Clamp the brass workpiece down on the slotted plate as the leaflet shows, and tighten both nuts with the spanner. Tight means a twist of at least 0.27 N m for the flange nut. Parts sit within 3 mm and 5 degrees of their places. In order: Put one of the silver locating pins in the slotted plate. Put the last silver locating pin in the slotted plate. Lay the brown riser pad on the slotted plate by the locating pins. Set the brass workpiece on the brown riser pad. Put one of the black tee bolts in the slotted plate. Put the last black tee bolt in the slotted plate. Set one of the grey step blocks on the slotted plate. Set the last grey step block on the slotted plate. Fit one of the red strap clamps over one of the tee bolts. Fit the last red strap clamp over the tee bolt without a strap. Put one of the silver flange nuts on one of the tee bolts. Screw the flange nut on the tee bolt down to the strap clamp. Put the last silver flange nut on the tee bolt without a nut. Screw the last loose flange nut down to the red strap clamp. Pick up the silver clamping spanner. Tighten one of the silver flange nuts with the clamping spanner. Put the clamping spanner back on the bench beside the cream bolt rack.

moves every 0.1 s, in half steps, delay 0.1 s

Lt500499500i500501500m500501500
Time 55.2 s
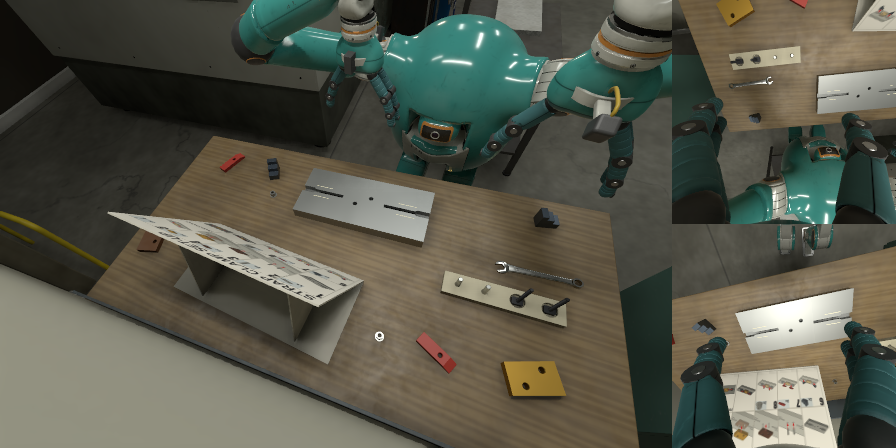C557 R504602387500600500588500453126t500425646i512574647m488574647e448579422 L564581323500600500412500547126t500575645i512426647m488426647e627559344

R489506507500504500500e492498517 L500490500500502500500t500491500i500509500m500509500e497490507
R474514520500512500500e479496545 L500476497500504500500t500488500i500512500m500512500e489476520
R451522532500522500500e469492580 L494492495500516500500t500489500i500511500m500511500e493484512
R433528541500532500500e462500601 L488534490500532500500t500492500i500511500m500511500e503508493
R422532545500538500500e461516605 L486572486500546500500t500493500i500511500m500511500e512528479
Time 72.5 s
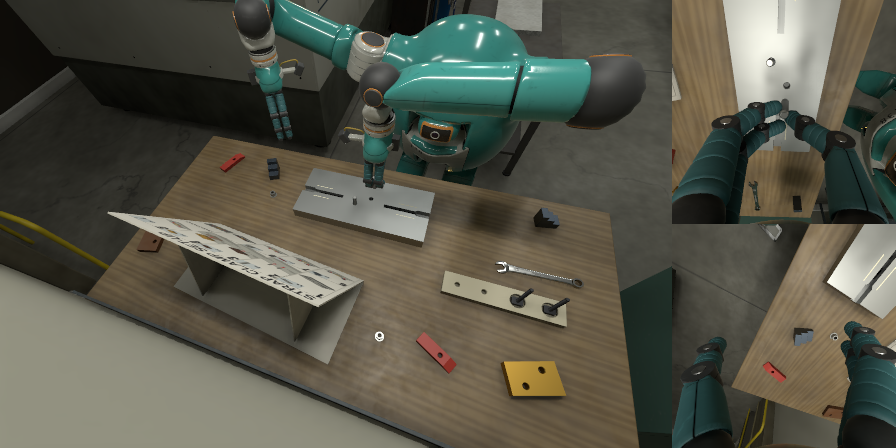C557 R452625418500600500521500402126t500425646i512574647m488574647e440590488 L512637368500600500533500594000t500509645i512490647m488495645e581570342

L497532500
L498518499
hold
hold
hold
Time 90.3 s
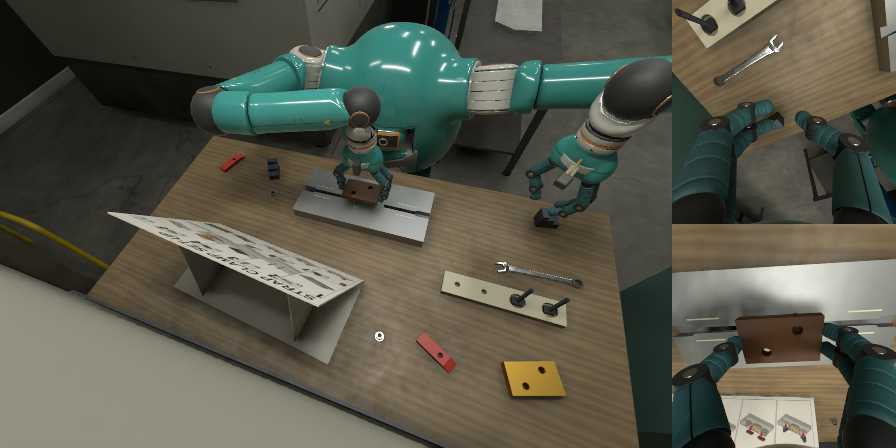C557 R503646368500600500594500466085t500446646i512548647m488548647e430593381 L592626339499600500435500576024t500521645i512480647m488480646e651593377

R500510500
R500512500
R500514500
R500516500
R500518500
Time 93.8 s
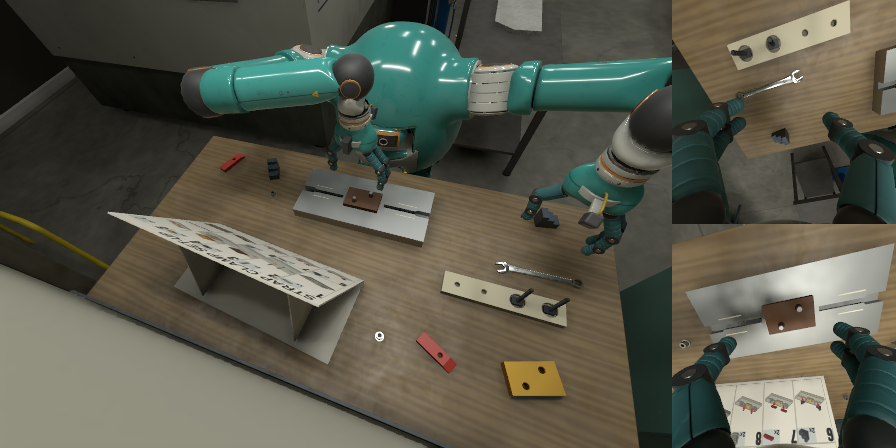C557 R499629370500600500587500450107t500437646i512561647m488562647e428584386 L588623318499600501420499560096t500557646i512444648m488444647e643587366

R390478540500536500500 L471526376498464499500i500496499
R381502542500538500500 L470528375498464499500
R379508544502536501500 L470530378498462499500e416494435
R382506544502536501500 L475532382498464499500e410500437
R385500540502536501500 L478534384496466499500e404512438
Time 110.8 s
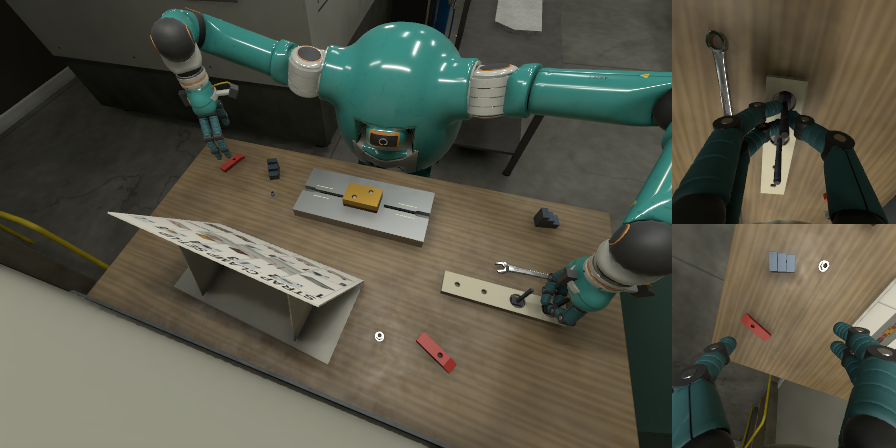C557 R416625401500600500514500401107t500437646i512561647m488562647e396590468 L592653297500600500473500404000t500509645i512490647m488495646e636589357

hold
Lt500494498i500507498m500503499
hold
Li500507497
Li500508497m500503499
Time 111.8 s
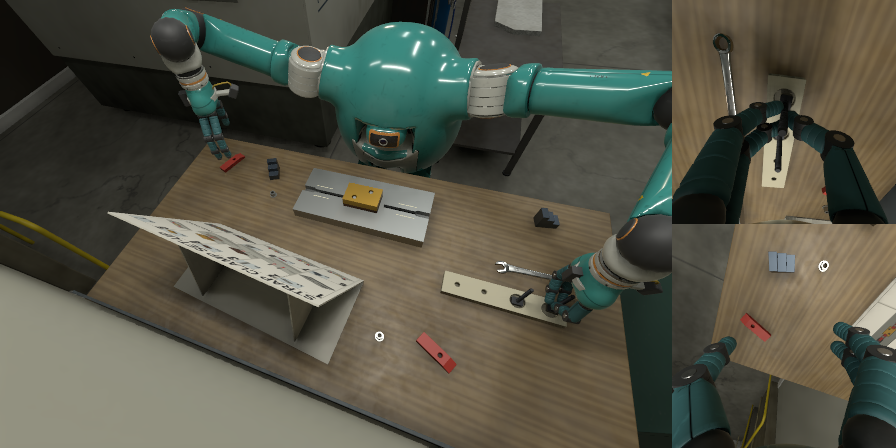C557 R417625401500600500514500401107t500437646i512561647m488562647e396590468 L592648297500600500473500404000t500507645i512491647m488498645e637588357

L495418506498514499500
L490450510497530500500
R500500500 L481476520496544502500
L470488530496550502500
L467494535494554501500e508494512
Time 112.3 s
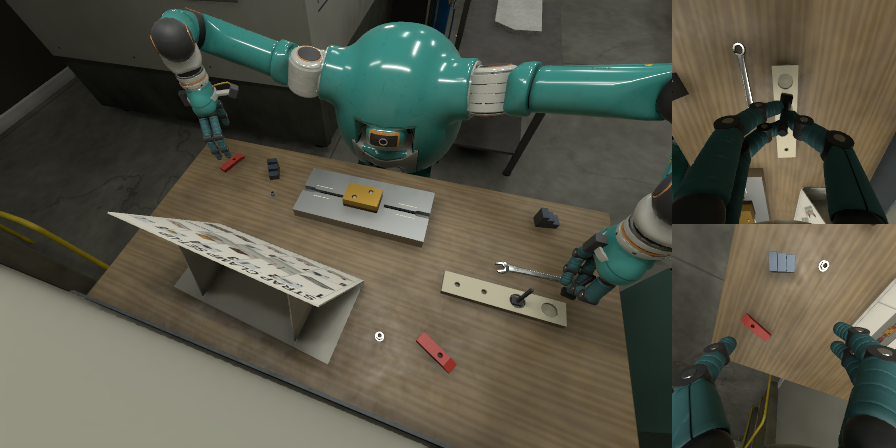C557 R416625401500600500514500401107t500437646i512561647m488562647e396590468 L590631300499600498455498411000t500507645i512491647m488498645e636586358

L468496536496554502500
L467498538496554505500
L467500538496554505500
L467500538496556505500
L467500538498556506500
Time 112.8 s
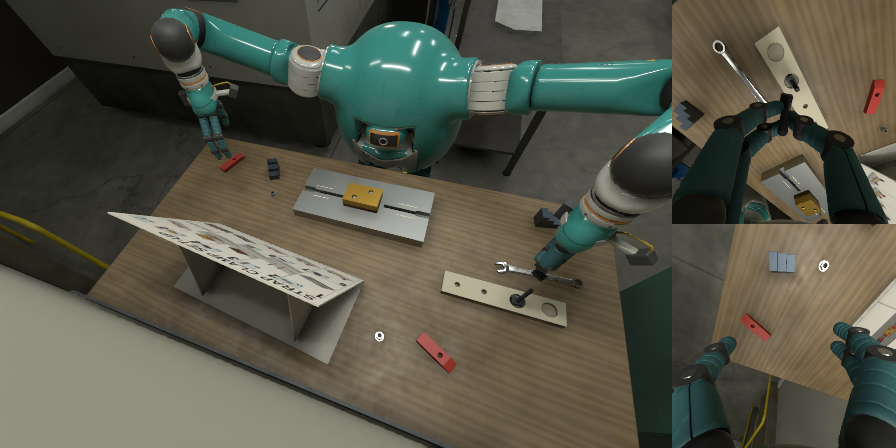C557 R417625401500600500514500401107t500437646i512561647m488562647e396590469 L581630309495600495417493444000t500507645i512492647m488498645e639585361

L464502538499554504500
L464500538499554504500
L465500536499554504500
L468500536499554507500
L467500538499554507500
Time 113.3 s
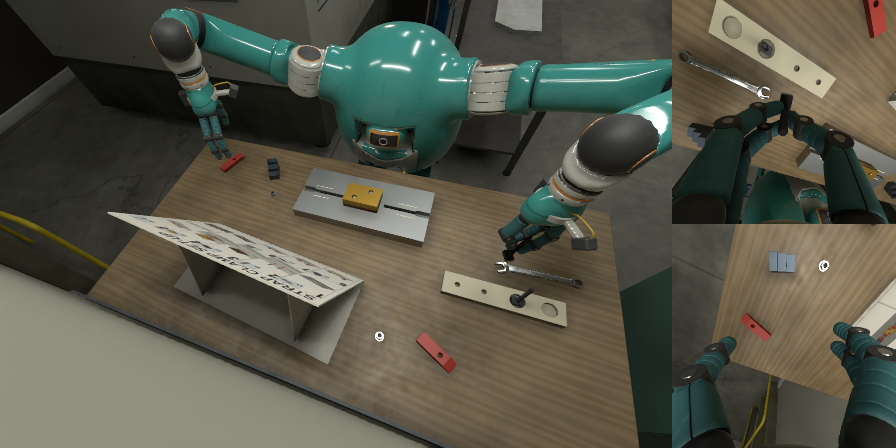C557 R416625401500600500514500401107t500437646i512561647m488562647e396590469 L572630319489599497401489492000t500507645i512492647m488498645e640586362

L465500536501554506500
L465500536501554506500e489490494
L465498536501554506500e489488494
L467496535502554507500e488490490
L465498534503554505500e481490485
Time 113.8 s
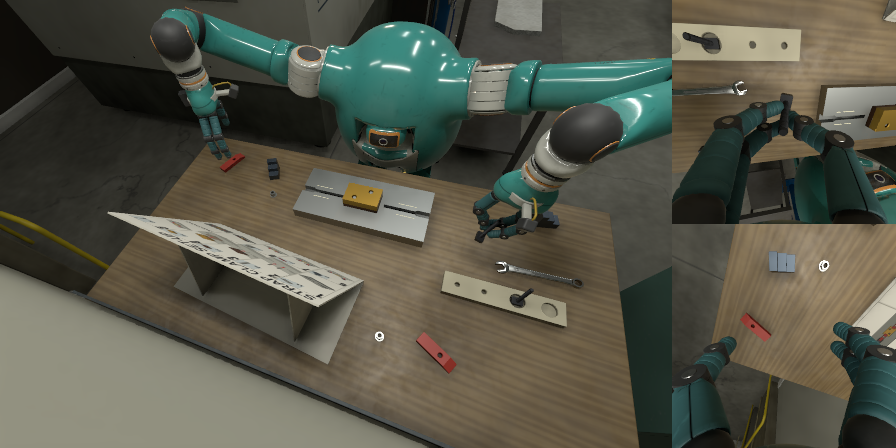C557 R416625401500600500514500401107t500437646i512561647m488562647e396590469 L562630330484599504411483542000t500507645i512492647m488498645e638584361

L465500534503556505500
L467500535505556504500
L467500535505554504500
L468502536505554504500
L467502538505554504500
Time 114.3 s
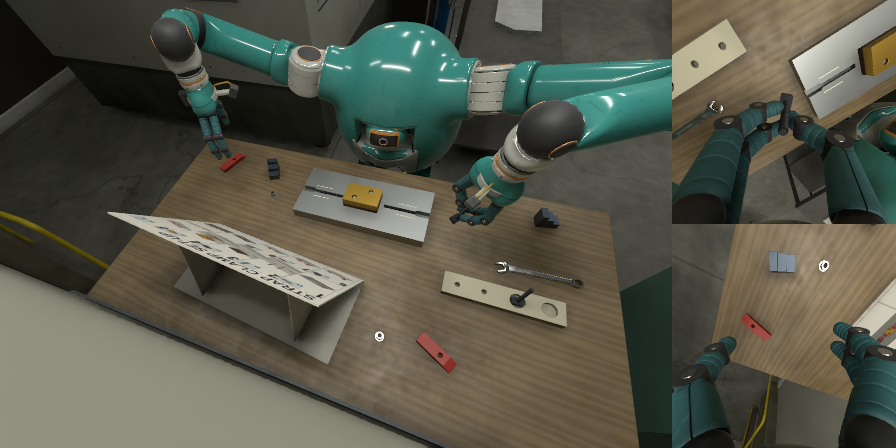C557 R416625401500600500514500401107t500437646i512561647m488562647e396590469 L553630339485598516444478580000t500507645i512492647m488498645e632582356

L465504536505554504500e465486477
L465512534505554504500e460488476
L469520529506554502500e460494473
L478532524506554502500
L483538517506554502500
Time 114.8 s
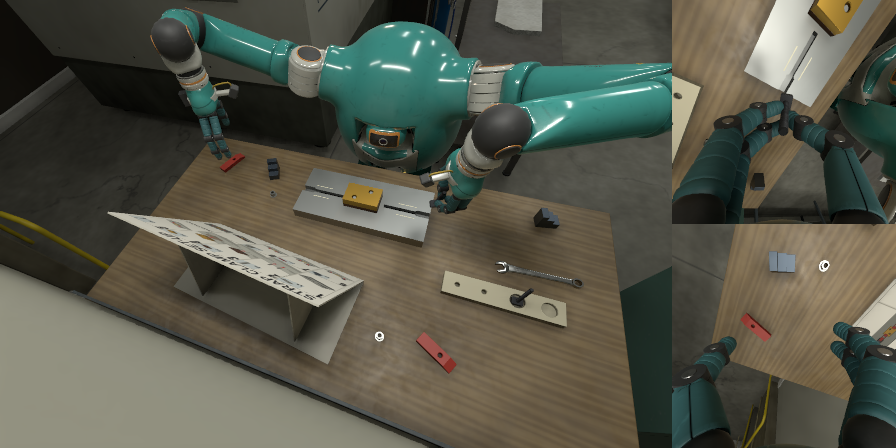C557 R416625401500600500514500401107t500437646i512561647m488562647e396590468 L545633349493596526490473596000t500507645i512492647m488498645e622579349

L488542511504550501500
L492538507504544501500
L496534505503528500500
L499528502501514498500
L500516500e494498498
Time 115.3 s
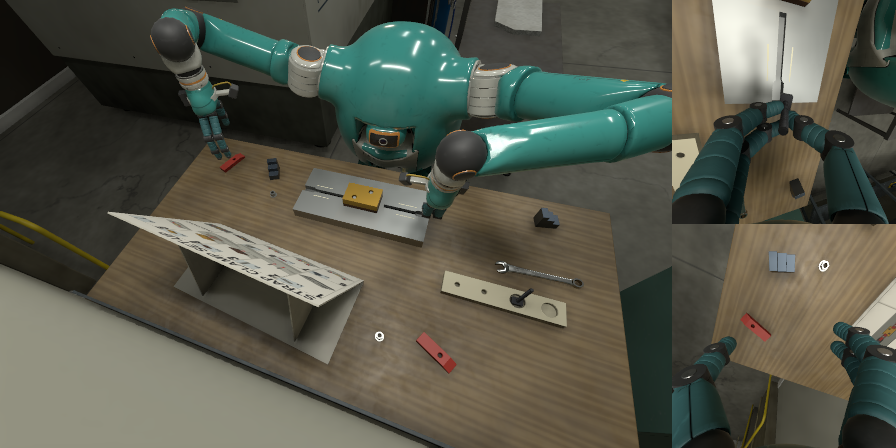C557 R416625401500600500514500401107t500437646i512561647m488562647e396590469 L542643352504595531530469590000t500507645i512492647m488498645e613583342

L500506500
hold
hold
L500500500
L497504500499498502500
L497508500497498503500
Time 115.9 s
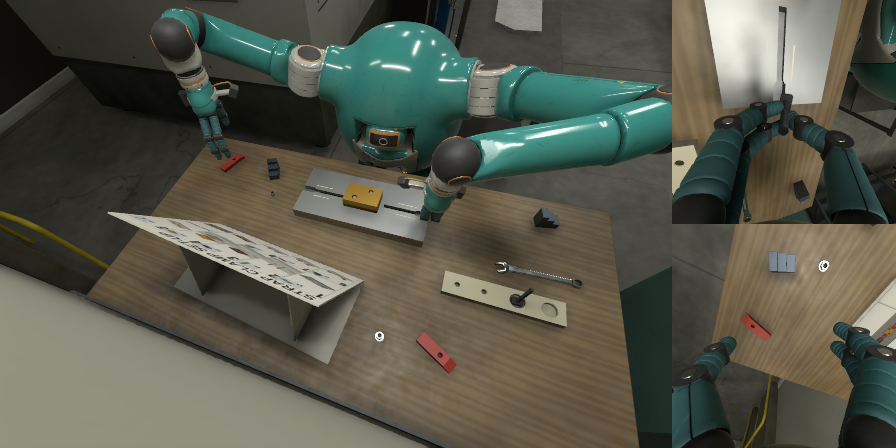C557 R416625401500600500514500401107t500437646i512561647m488562647e396590469 L542645352506595531531469590000t500507645i512492647m488498645e613583342

L497510500496496502500
L497508500496496502500
L497508500496496502500
L499510502496496502500
L499510502
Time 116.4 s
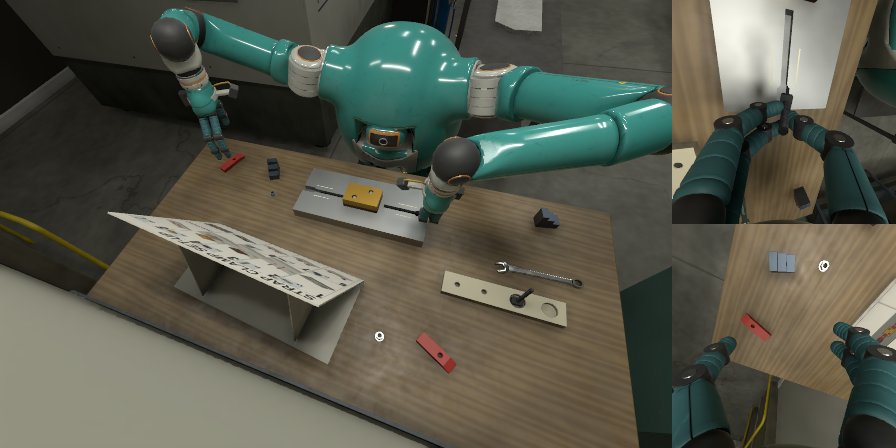C557 R416625401500600500514500401107t500437646i512561647m488562647e396590469 L541647352503596528529472592000t500507645i512492647m488498645e613583342

L500508500
L500508500
L500508500
L500504497
L499502494499500502500
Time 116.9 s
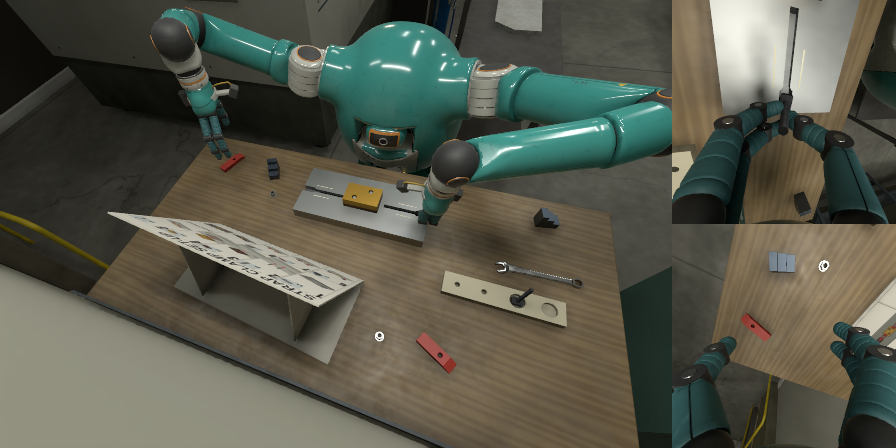C557 R416625401500600500514500401107t500437646i512561647m488562647e396590469 L541650352502596527528473592000t500507645i512492647m488498645e614584342

L500500497489500504500
L502500504478500508500
L502498510474500510500t500496498m500501499
L501498511474500510500t500498499i500505497m500499500
L502500510474500510500t500499500i500505498
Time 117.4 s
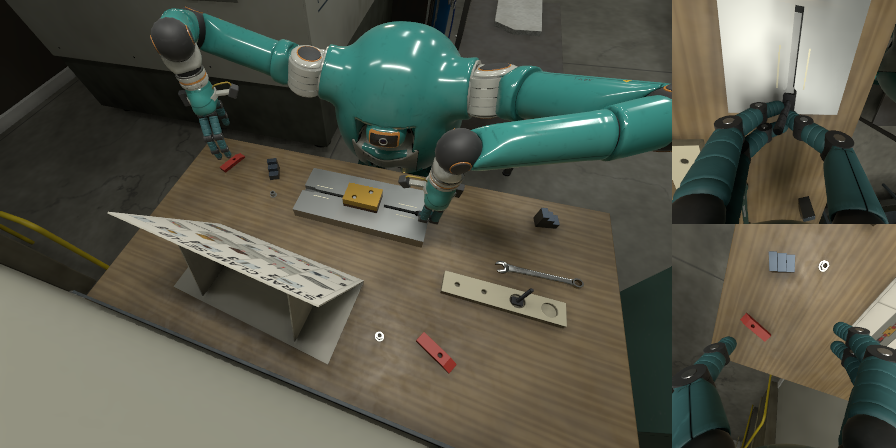C557 R417625401500600500514500401107t500437646i512561647m488562647e396590469 L541650352497599515529487595000t500507645i512492647m488498645e617583344

L504502511475500508500
L505506507485500506500i500504498
L502508504t500497499
L502510501
L500508503e494496501
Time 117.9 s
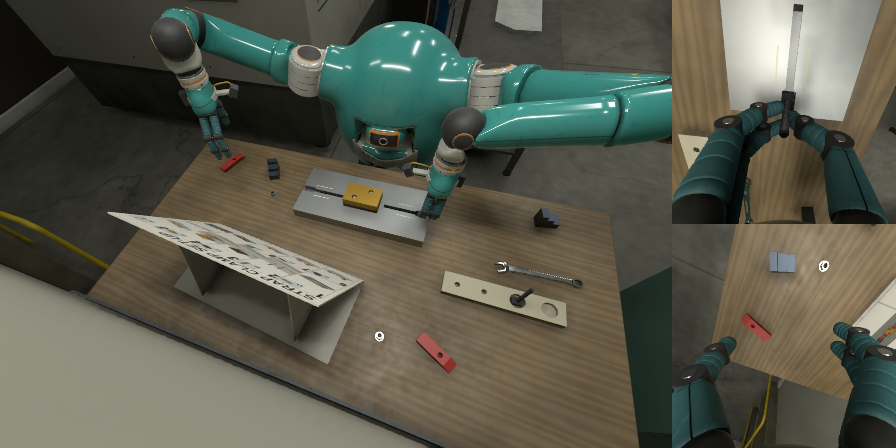C557 R417625401500600500514500401107t500437646i512561647m488562647e396590469 L542651354491600498530505595000t500508646i512492646m488497645e620583346

L500508503
L500506503
hold
L500504500t500498499i500501500
hold
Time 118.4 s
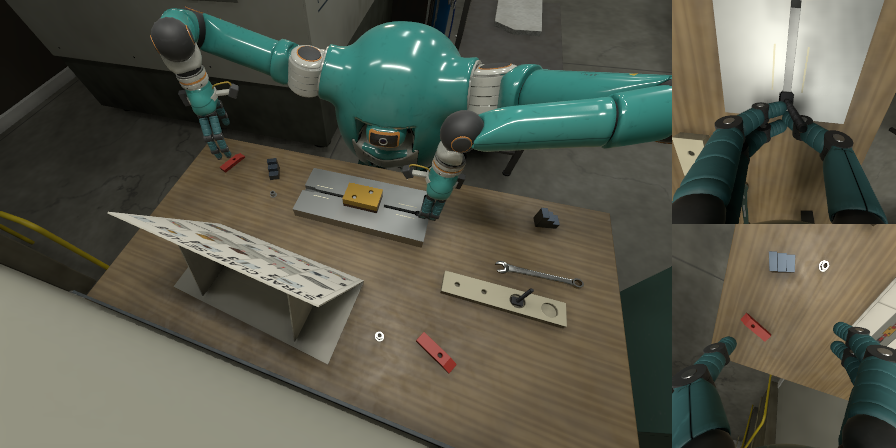C557 R416625401500600500514500401107t500437646i512561647m488562647e396590469 L542653355491600498530504595000t500507645i512495645m488496645e620582346

hold
Lt500498499
Lm500501500
L500500500498500499500
Lt500502500i500497501m500497501
L502498501t500510501i500490501m500490501
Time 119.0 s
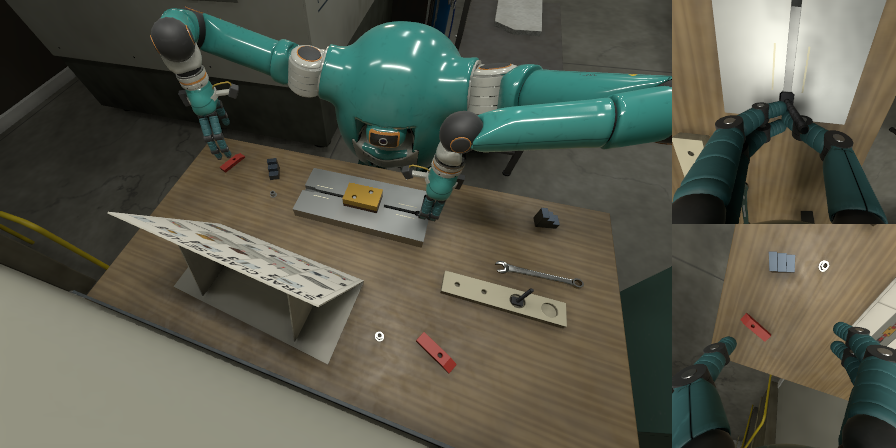C557 R417625401500600500514500401107t500437646i512561647m488562647e396590469 L542653355492600498530505595000t500506645i512495645m488496646e620582346

Lt500514501i500486501m500485501
Lt500512501
Lt500507500m500492500
hold
hold
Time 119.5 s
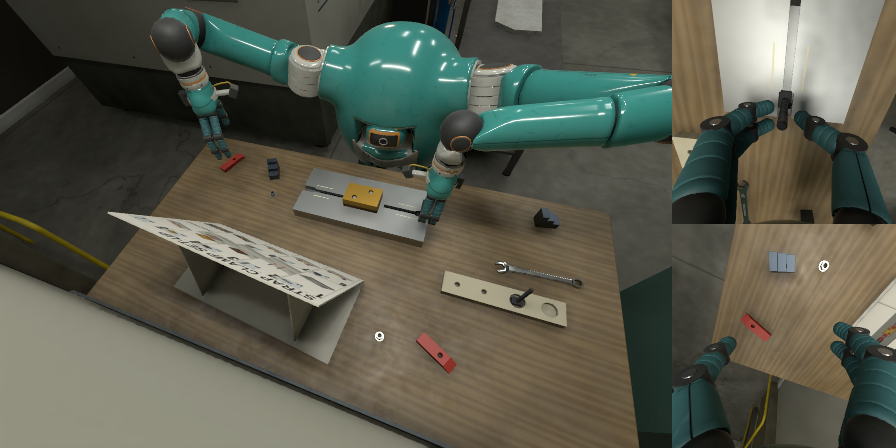C557 R416625401500600500514500401107t500437646i512561647m488562647e396590469 L542653355492600497530505595023t500520646i512481646m488481647e620582346

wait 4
L500500497
L501500493498504499500
L500500490495506496500
L498502490495506496500
L498502490495506496500
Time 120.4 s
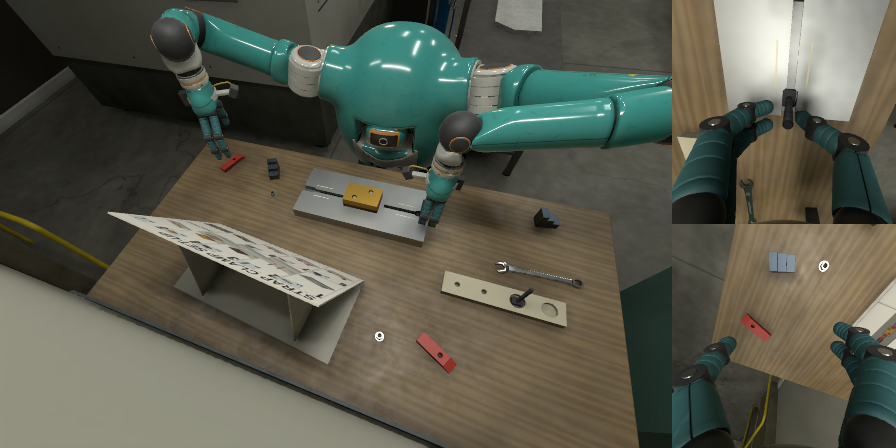C557 R417625401500600500514500401107t500437646i512561647m488562647e396590469 L542653353493600496532506594024t500521645i512480647m488480647e619582345

L498502490495506496500
L498502490495506496500
L495502491495506496500
L495500491497504497500
L498500490
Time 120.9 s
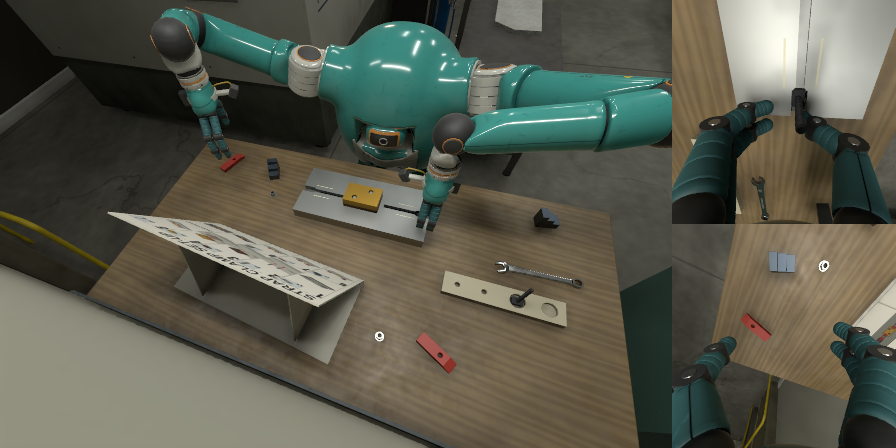C557 R416625401500600500514500401107t500437646i512561647m488562647e396590469 L541653351496600492538509592024t500521645i512480647m488480646e616582344

L495502493
L493502499
L490502502
L490500502
L492500501
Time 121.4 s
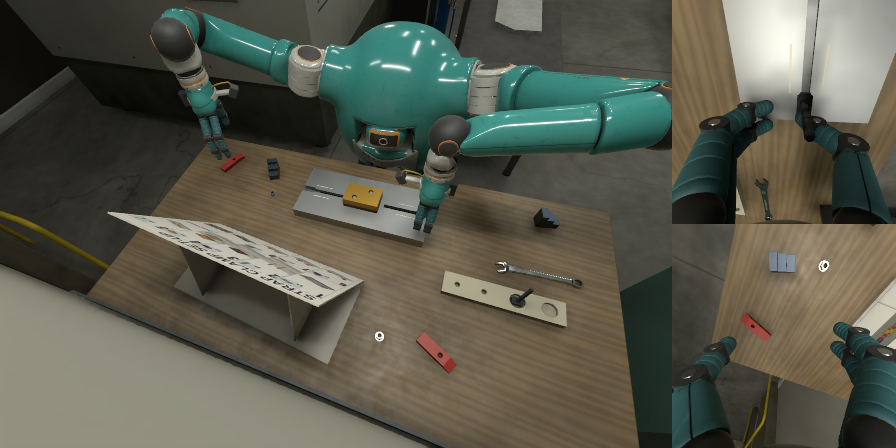C557 R416625401500600500514500401107t500437646i512561647m488562647e396590469 L539654350496600492538509592024t500521645i512480647m488480647e614582343

L492500504
L492502504
L492502504
L492500504
L489498504
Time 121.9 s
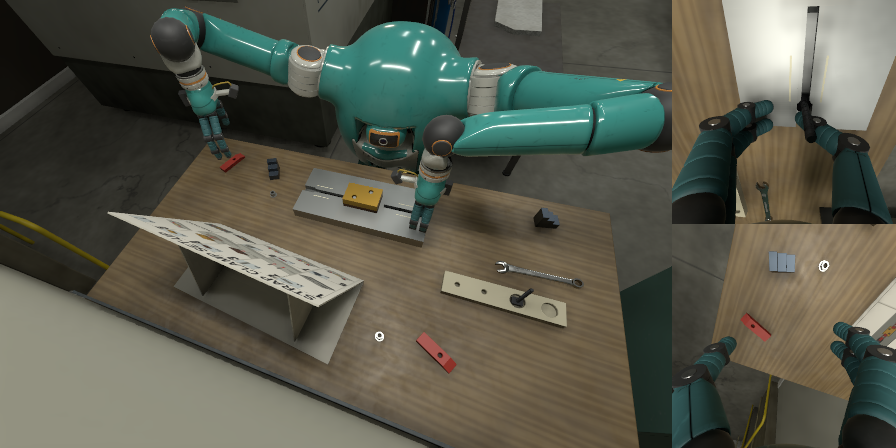C557 R416625401500600500514500401107t500437646i512561647m488562647e396590469 L537654351496600492538509592024t500521645i512480647m488480647e611582342

L489498504
L491500505
L495500503
L496500502
hold
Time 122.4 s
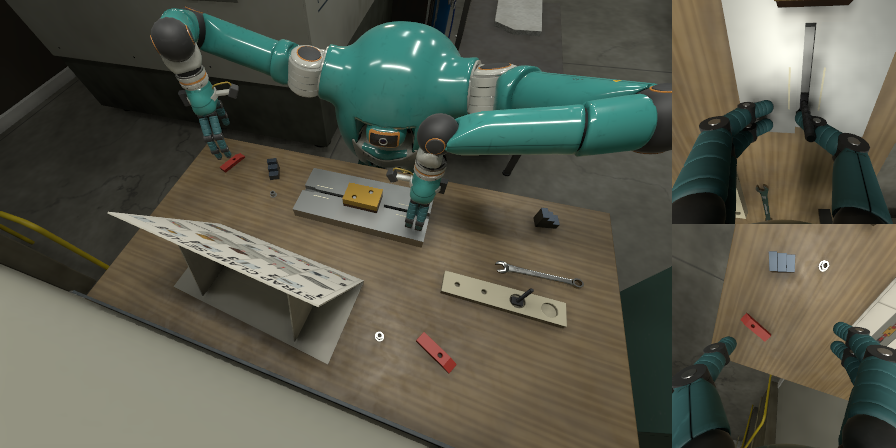C557 R416625401500600500514500401107t500437646i512561647m488562647e396590469 L535654351496600492538509592024t500521645i512480647m488480647e609581341

hold
hold
L490500502e487490500
L481498505
L472498509
L470500509
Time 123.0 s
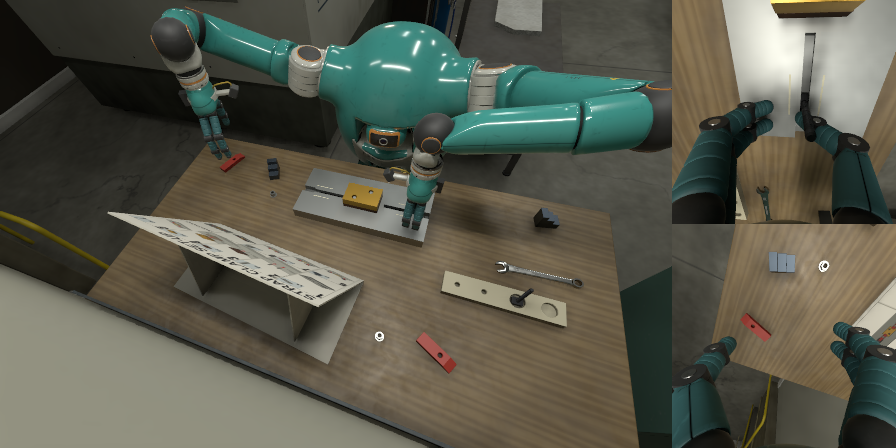C557 R417625401500600500514500401107t500437646i512561647m488562647e396590469 L533654352496600492538509592024t500521645i512480647m488480647e606580340

L468500510
L470500512
L471500510
L472500509
L478500508
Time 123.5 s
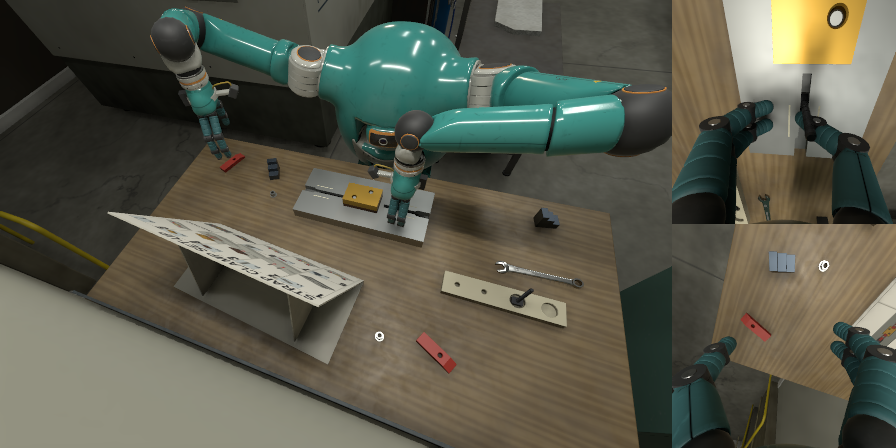C557 R416625401500600500514500401107t500437646i512561647m488562647e396590469 L524654355497600492538509592024t500521645i512480647m488480647e596579338

L482500506
L486500504
L490500502
L496500502
hold
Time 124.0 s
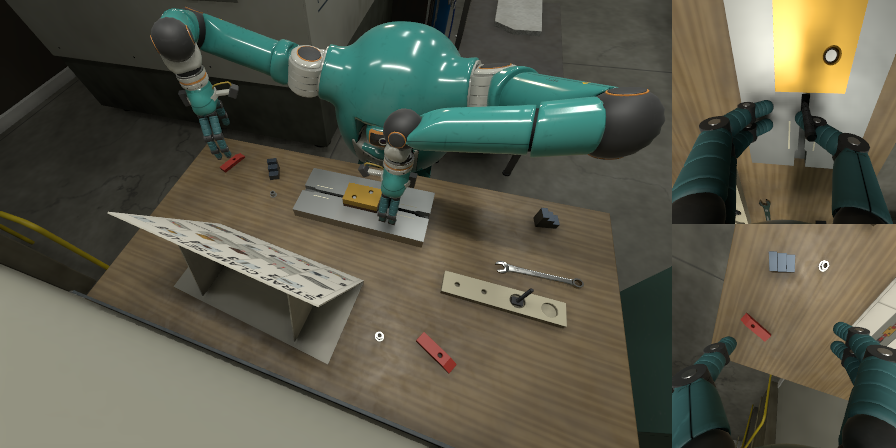C557 R416625401500600500514500401107t500437646i512561647m488562647e396590469 L520654356496600492538509592024t500521645i512480647m488480647e591579337

L503500500
L506500499
L506500499
hold
hold
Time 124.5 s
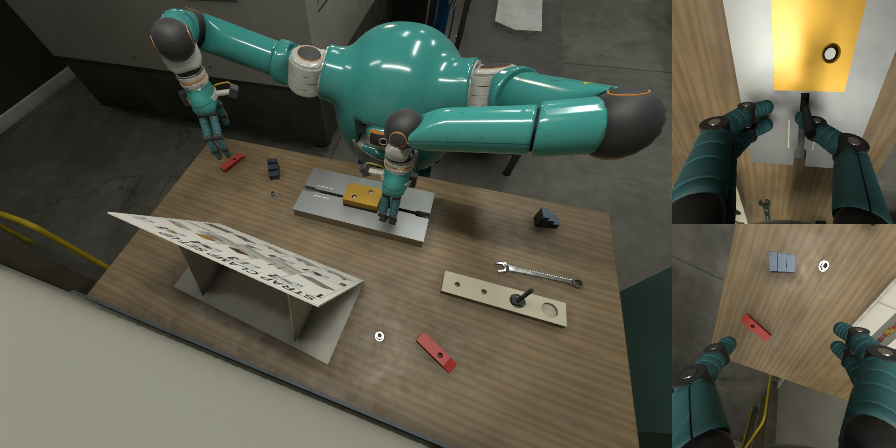C557 R417625401500600500514500401107t500437646i512561647m488562647e396590469 L520654356496600492538509592024t500521645i512480647m488480647e591579337

hold
L500478500e504484508
L500452500e507472516
L500428497500498500500
L501422496501494498500
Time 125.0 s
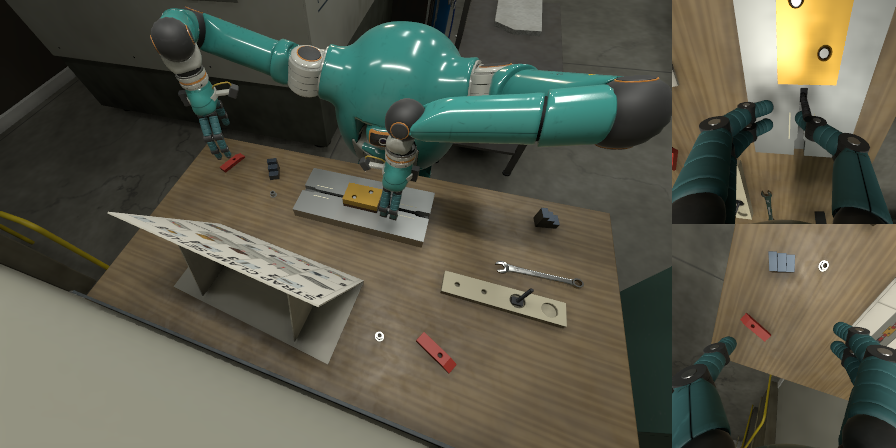C557 R416625401500600500514500401107t500437646i512561647m488562647e396590469 L521647356496600492538509592024t500521645i512480647m488480646e592576339

L506436492501480498500
L514460486501464498500
L526478475500450500500e527488514
L536486468500440500500e537492515
L542492464503436500500e541498513
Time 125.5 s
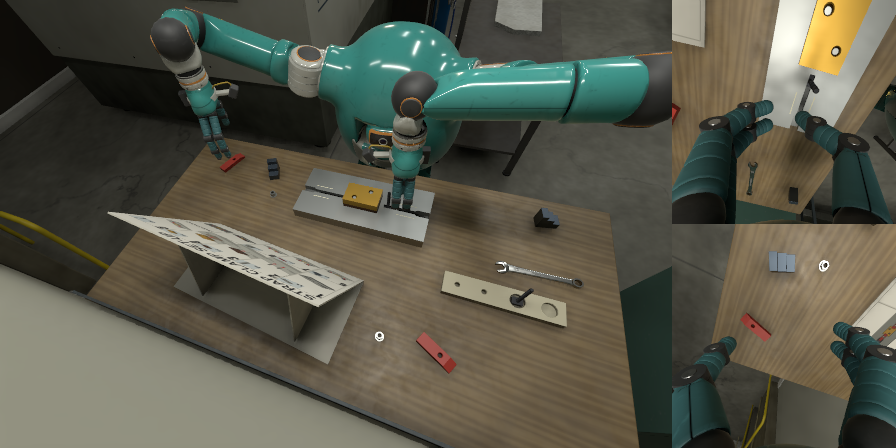C557 R416625401500600500514500401107t500437646i512561647m488562647e396590469 L525634352499600492509508599024t500521645i512480647m488480646e597570343

L540496463503438500500e540502512
L540500463501438498500e535504511
L539500462500438500500e534508509
L539498462502438501500e534506512
L540500463502438501500
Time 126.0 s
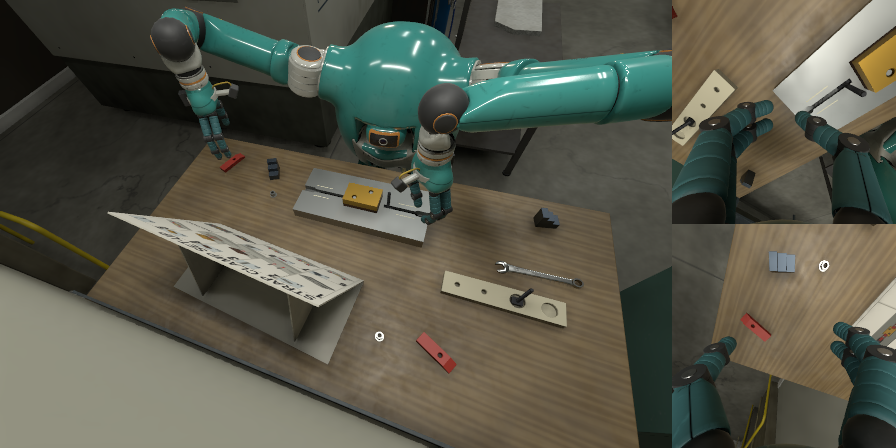C557 R416625401500600500514500401107t500437646i512561647m488562647e396590469 L536633342503600495452506587024t500521645i512480647m488480646e608571346

L541498462500438500500
L544498461500436500500
L541498462502436501500
L541500462502438501500
L540502460500438500500e526504513
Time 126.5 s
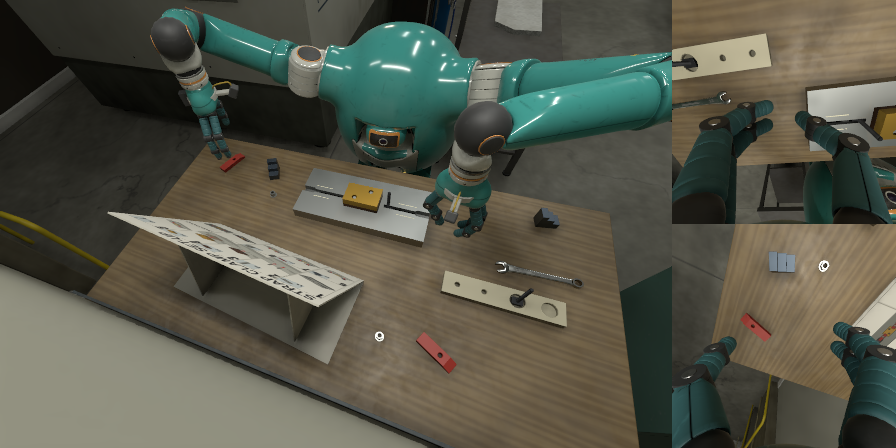C557 R417625401500600500514500401107t500437646i512561647m488562647e396590469 L547633332504600498411504545024t500521645i512480647m488480646e617574349

L541502459500438500500
L541500459499438502500
L541502462499438502500
L541500462500438500500
L541500462500438500500
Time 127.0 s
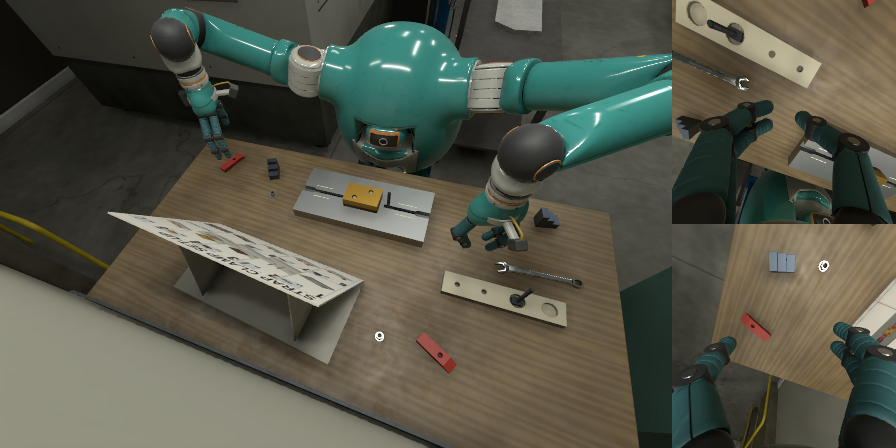C557 R417625401500600500514500401107t500437646i512561647m488562647e396590469 L558633321503600500401503488024t500521645i512480647m488480646e624577352

L543500460499438502500e518504512
L543500460499438502500
L541498462499438502500
L541500462500438500500
L539504462497438500500
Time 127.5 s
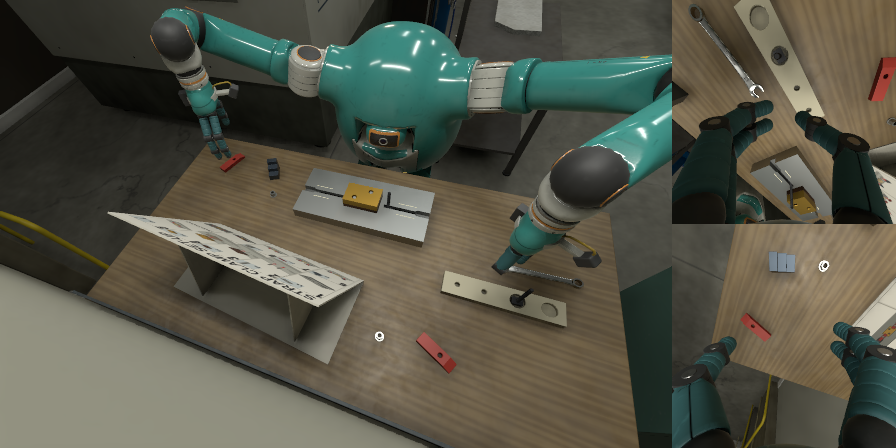C557 R416625401500600500514500401107t500437646i512561647m488562647e396590469 L570633310501600501424501435024t500521645i512480647m488480646e629579354

L537508463497438500500
L531516471497446500500
L524524480500456500500
L514528489500472500500e503502503
L507526495498486499500
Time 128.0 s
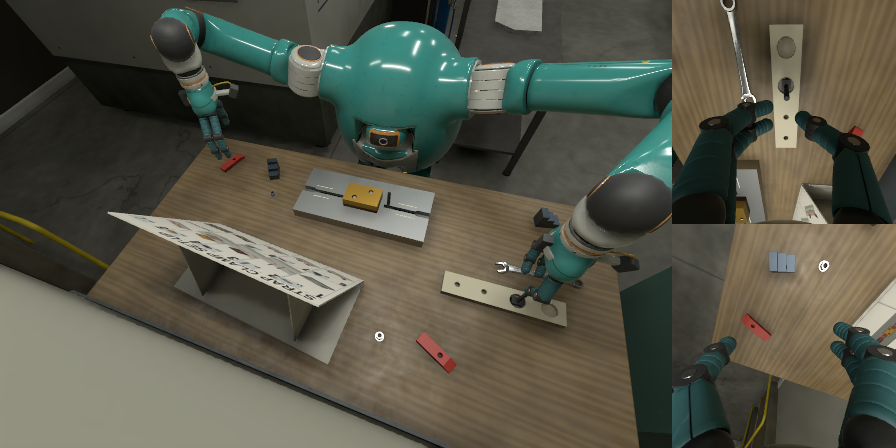C557 R417625401500600500514500401107t500437646i512561647m488562647e396590469 L578637303500600501464501407024t500521645i512480647m488480646e631582355

L502514501
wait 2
L500500500
L500502500
L500514497
L500528497500498500500
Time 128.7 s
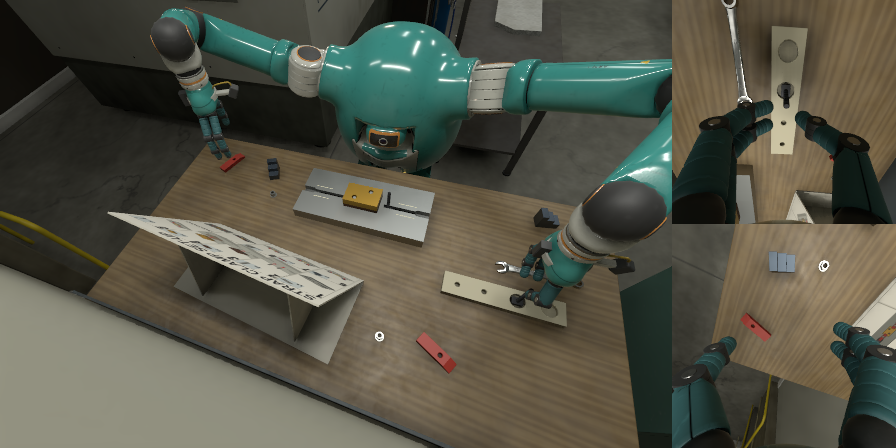C557 R416625401500600500514500401107t500437646i512561647m488562647e396590469 L578640302500600500467500406024t500521645i512480647m488480646e631582355

L501538496500496500500
L502544494500494500500
L503542497
L501534498499498502500
L500524500499498502500
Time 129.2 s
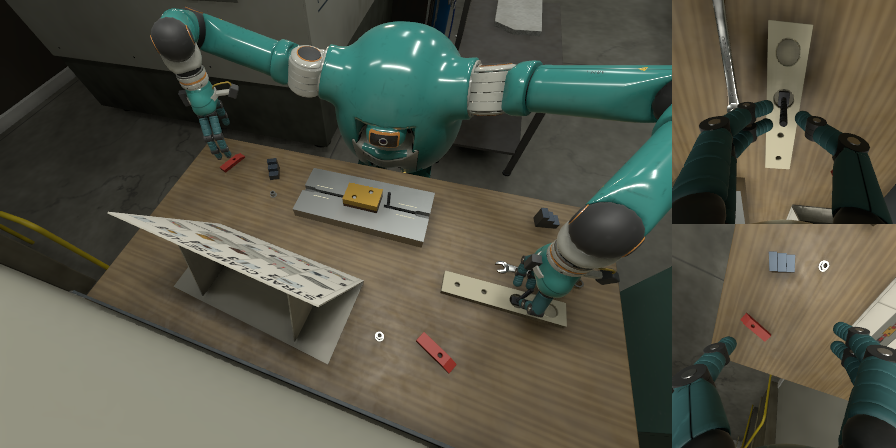C557 R416625401500600500514500401107t500437646i512561647m488562647e396590469 L579650301501600500470501405024t500521645i512480647m488480646e631584354

L500520500
L500512500
hold
hold
Lt500496500i500504500m500504500
Lt500495500i500505500m500505500
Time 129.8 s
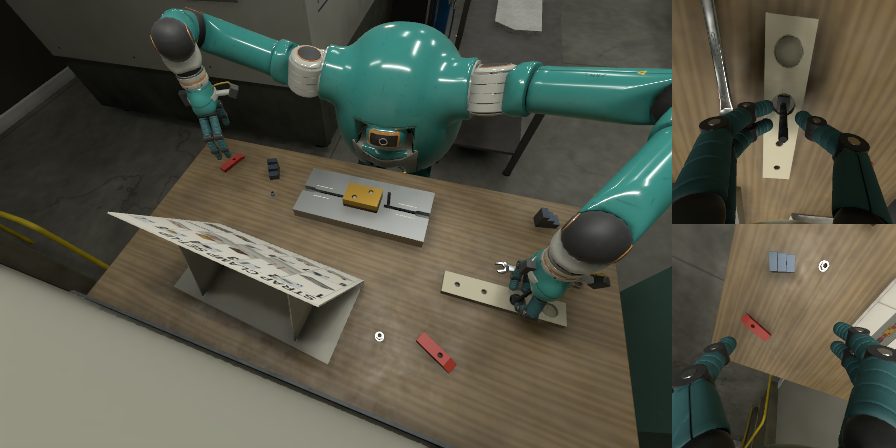C557 R416625401500600500514500401107t500437646i512561647m488562647e396590469 L579654301500600500471500404024t500521645i512480647m488480646e631585353

Lt500495500i500505500
Lt500495500i500505500m500505500
Lt500495500i500505500m500505500
Lt500495500i500505500m500505500
Lt500495500i500505500m500505500
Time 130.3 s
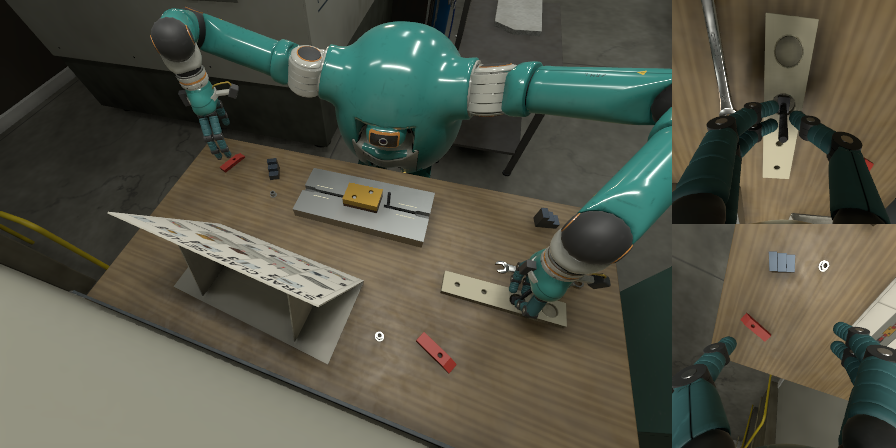C557 R416625401500600500514500401107t500437646i512561647m488562647e396590469 L579654301500600500471500404010t500514645i512487647m488487647e631585353

Lt500495500i500505500m500505500
Lt500495500i500505500m500505500
Lt500499500i500501500m500503500
Lt500497498i500504498m500501499
Lt500494497i500506497m500503498
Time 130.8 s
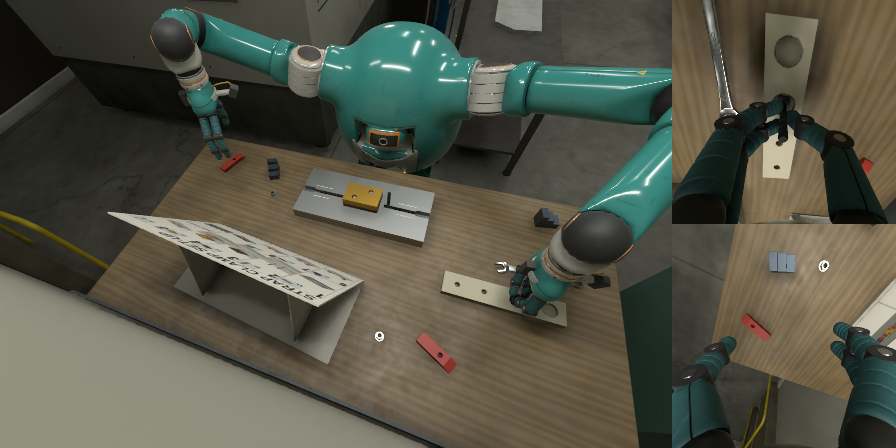C557 R416625401500600500514500401107t500437646i512561647m488562647e396590469 L579654301500600500471500404000t500509646i512491648m488494647e631585353

Lt500492496i500507497m500503498
Li500507497m500504499
Li500508497
hold
Lt500494498m500501499
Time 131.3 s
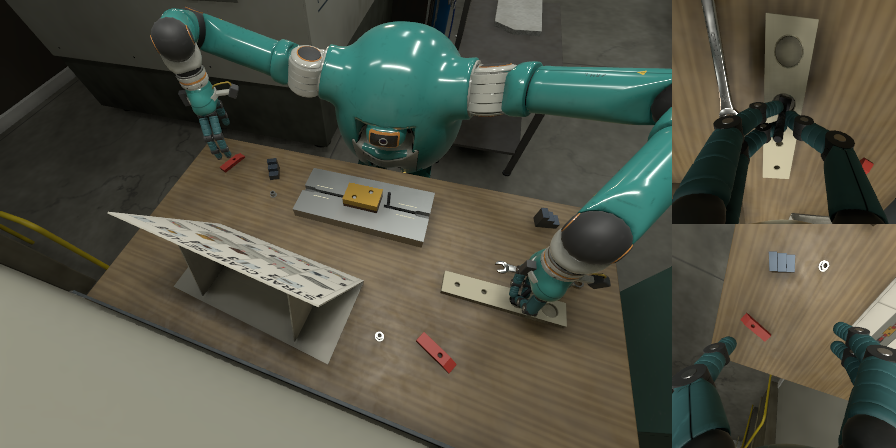C557 R416625401500600500514500401107t500437646i512561647m488562647e396590469 L579654301500600500471500404000t500507645i512491647m488497645e631585353

L500496500
L498476499
L496450499
L492420504504500498500e487474503
L484404510507502498500
L459406526505502497500
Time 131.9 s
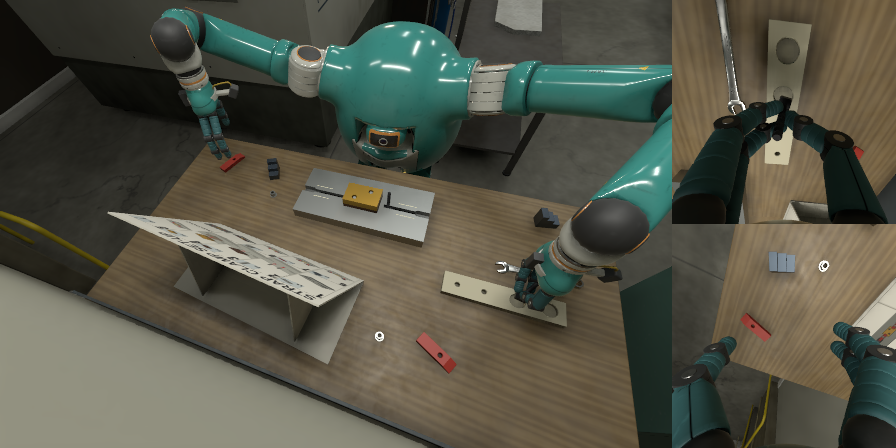C557 R417625401500600500514500401107t500437646i512561647m488562647e396590469 L578644302500600501471501404000t500507645i512491647m488497645e631583354

L435424542505502497500
L416456556507500495500
L404484564508500496500e447466483
L399498567507502498500e443468482
L398498569507502498500e437468482
